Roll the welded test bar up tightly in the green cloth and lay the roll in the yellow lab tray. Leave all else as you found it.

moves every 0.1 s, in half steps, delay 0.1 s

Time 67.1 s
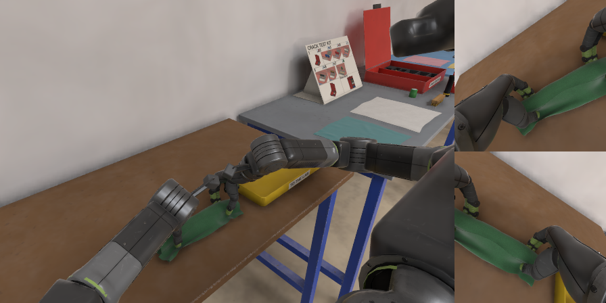C529 R497629410488599490434499575026t516523625i523564624m509563629r490542556l478542551e589602429 L466630383511599510567500425025t515475625i524436627m506435626r490458556l478459551e451578284

hold
Ri499490497
hold
hold
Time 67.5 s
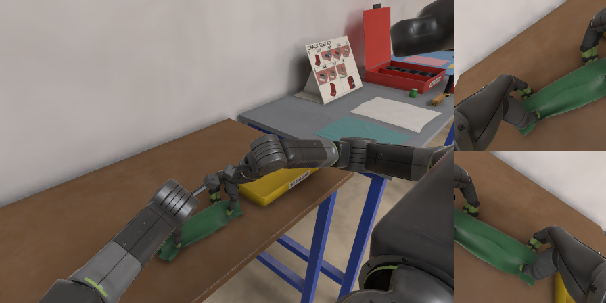C529 R497629410488599490434499575026t516522625i523563624m508562629r490543555l478542551e589602429 L466630383511599511566500425025t515475625i524436627m506436626r490457556l478459551e451578284

hold
hold
Rt503539486
hold
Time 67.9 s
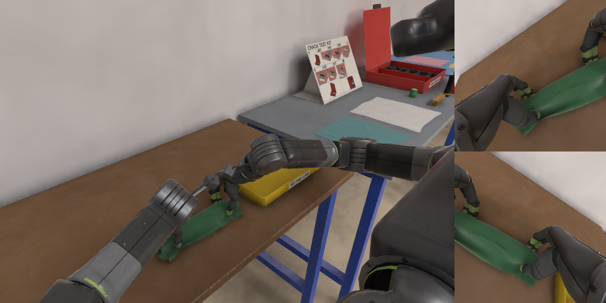C529 R497629410488599490434500575026t516522625i523563624m508562629r490543555l478542551e589602429 L466630383511599511567500425025t515476625i524436626m506436626r490457556l478459551e451578284

hold
Ri499490497
hold
hold
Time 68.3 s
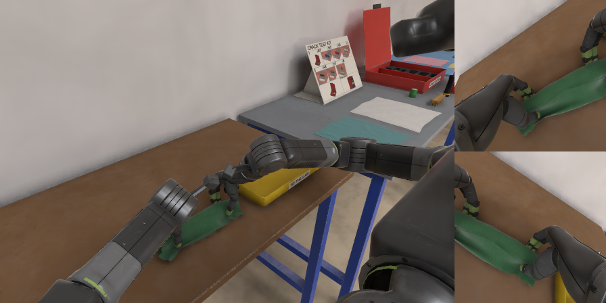C529 R496629410488599490434499575026t516522625i523563624m508562629r490543555l478542551e589602429 L466630383511599511567500425025t516476625i524436627m506436626r490457556l478459551e451578284

Rt503540486
hold
hold
Ri499489496m496474487
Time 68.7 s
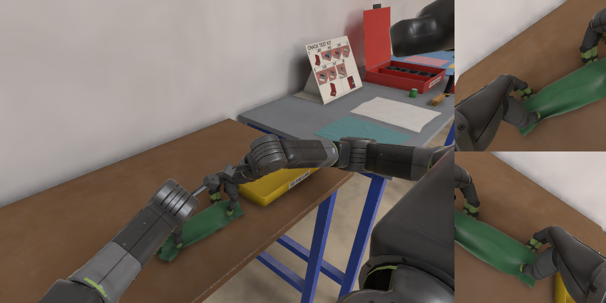C529 R496630410488599490434499575026t515521626i523562624m508561629r490543555l478542551e589602429 L466630383511599511566500425025t515477625i524437626m506436625r490457556l478459551e451578284

hold
hold
Rt504542485
hold
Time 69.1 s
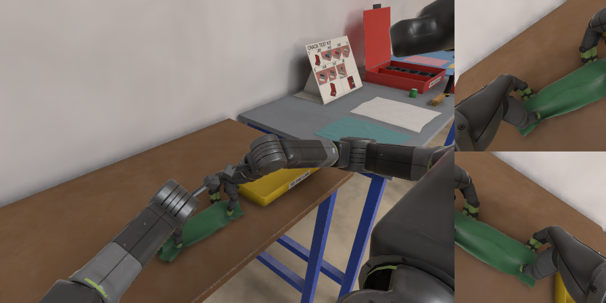C529 R496630410488599490434500575026t515521626i524561624m509560629r490543555l478542551e589602429 L466630383511599511566501425025t515476625i524437626m506436625r490457556l478459551e451578284

hold
Rm495474487
hold
hold
